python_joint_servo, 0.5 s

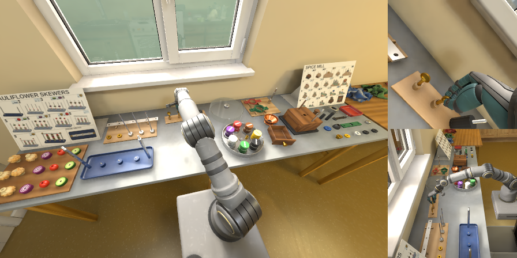R joints -25 50 -26 63 24 34 -5, 674 109 74, 0 -1 -100, 100 6 0, 3, tips 12 31 104, 18 47 106, 4 47 105. Torso joints 446. Base. Camera 17 143 636, 64 -13 -75, -20 -98 0
arm.servo_j([-0.430, 0.869, -0.456, 1.106, 0.417, 0.599, -0.091])
arm.gripper.move(0.003)
arm.move_thumb(0.012, 0.031, 0.104)
arm.move_index(0.018, 0.047, 0.106)
arm.move_middle(0.004, 0.047, 0.105)
torso.move(0.446)
base.move(0.000, 0.000, 0.000)

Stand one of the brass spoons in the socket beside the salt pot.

arm.servo_j([-0.338, 0.676, -0.369, 1.256, 0.439, 0.625, -0.318])
arm.gripper.move(0.000)
arm.move_thumb(0.013, 0.039, 0.101)
arm.move_index(0.018, 0.041, 0.103)
arm.move_middle(0.004, 0.045, 0.104)
